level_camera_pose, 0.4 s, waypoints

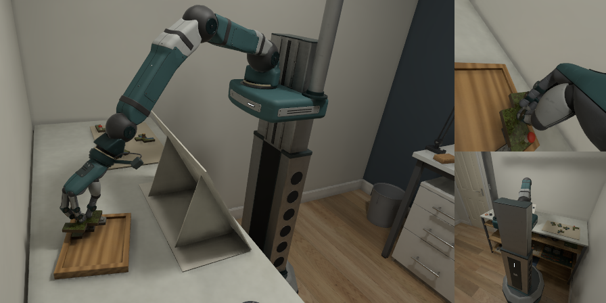R -311 508 656, -4 100 -5, -66 -6 -75, 6, tips 16 33 124, 22 53 126, 4 56 125. Base. Camera 584, 4 42 91, 100 -10 0
R422627414496600495434494425006t500500500i500500500m500500500 B500500500

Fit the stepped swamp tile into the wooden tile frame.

R425632412496600495435494424000t500507498i499495498m499498499
